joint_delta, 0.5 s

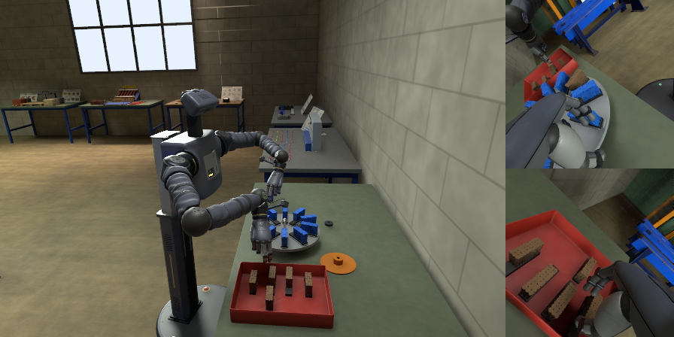R joints 72 50 -88 121 -132 113 -45, 459 -271 927, 1 1 -100, 37 -93 0, 38, tips 14 20 124, 24 73 126, 6 73 125, -10 40 66, -21 39 60. L joints 63 72 -75 126 107 -61 -45, 347 193 950, -9 0 -100, 1 100 0, 45, tips 15 -17 124, 24 -77 125, 7 -76 125, -10 -41 65, -22 -40 58. Torso joints 719. Base. Camera 761 -1270 1645, -31 89 -33, 95 32 -3

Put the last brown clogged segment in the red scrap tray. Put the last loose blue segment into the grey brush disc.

R643346358377835519943501t500500500i500500500m500500500r500500499l500500500 L448676478558464661659501t500501500i500500500m500500500r500501501l500501501 T502 B500500500
